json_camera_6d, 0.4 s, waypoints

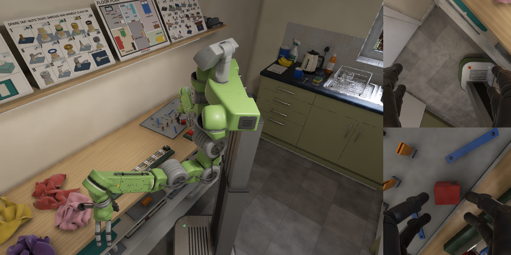R -64 -51 1987, -5 80 60, 99 -1 10, 52, tips 18 -34 147, 18 34 147, -18 34 147, -18 -34 146. L -325 385 994, -5 80 60, -4 -60 80, 126, tips 18 74 147, 18 -74 147, -18 -74 147, -18 74 147. Base. Camera 2068, 5 -80 -60
{"right": {"position": [-0.064, -0.051, 1.987], "rotation": [-0.092, -0.602, 0.793, 0.994, -0.015, 0.104], "gripper": 0.052, "thumb": [0.018, -0.034, 0.147], "index": [0.018, 0.034, 0.147], "middle": [-0.018, 0.034, 0.147], "ring": [-0.018, -0.034, 0.146]}, "left": {"position": [-0.325, 0.385, 0.994], "rotation": [-0.998, -0.015, -0.063, -0.041, -0.603, 0.797], "gripper": 0.126, "thumb": [0.018, 0.074, 0.147], "index": [0.018, -0.074, 0.147], "middle": [-0.018, -0.074, 0.147], "ring": [-0.018, 0.074, 0.147]}, "base": [0.000, 0.000, 0.000]}

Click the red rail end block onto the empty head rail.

{"right": {"position": [-0.064, -0.042, 1.993], "rotation": [-0.091, -0.604, 0.792, 0.995, -0.014, 0.103], "gripper": 0.052, "thumb": [0.018, -0.034, 0.147], "index": [0.018, 0.034, 0.147], "middle": [-0.018, 0.034, 0.147], "ring": [-0.018, -0.034, 0.147]}, "left": {"position": [-0.325, 0.385, 0.994], "rotation": [-0.998, -0.014, -0.062, -0.041, -0.603, 0.796], "gripper": 0.126, "thumb": [0.018, 0.074, 0.147], "index": [0.018, -0.074, 0.147], "middle": [-0.018, -0.074, 0.147], "ring": [-0.018, 0.074, 0.147]}, "base": [0.000, 0.000, 0.000]}
